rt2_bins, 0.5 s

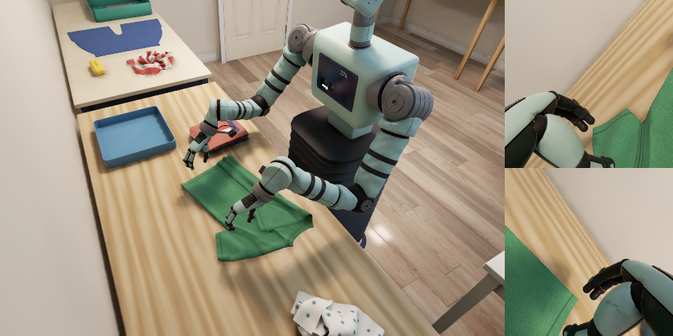R 556 -113 85, 11 3 -99, 96 26 11, 45, tips 13 11 105, 17 68 106, 4 68 105. L 540 186 86, 11 1 -99, -99 2 -11, 45, tips 13 -10 104, 18 -68 105, 4 -68 105. Base. Camera 784 691 851, -35 -63 -69, -88 48 1

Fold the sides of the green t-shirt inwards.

0 165 138 108 125 146 128 112 128 128 128 128 128 128 128 128 128 174 136 108 127 145 109 111 128 128 128 128 128 128 128 128 128 128 128 128
